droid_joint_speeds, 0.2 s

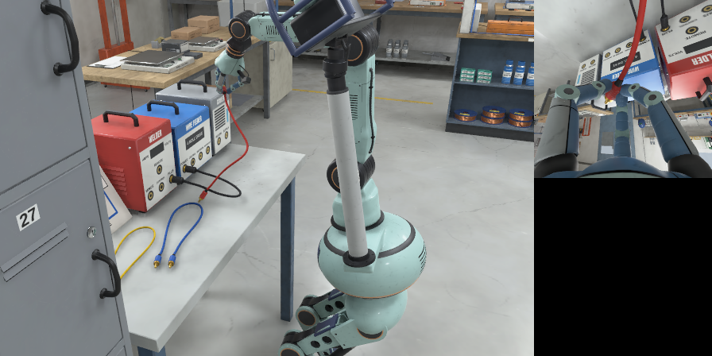R joints 7 -15 97 -9 59 -36, 430 -87 1226, 46 -21 -87, 78 56 28, 7, tips 0 -26 145, 4 1 146, -5 1 147. Torso joints 200. Base. Camera -302 1352 1696, 33 -83 -45, -93 -36 -1

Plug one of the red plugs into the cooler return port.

[0.72, 0.26, -0.29, 0.41, -0.12, -1.23, 0.74, 0.000, 0.000, 0.000, 0.000, 0.000, 0.000, 0.000, 0.000, 0.000, 0.000, 0.000, 0.000, 0.00]
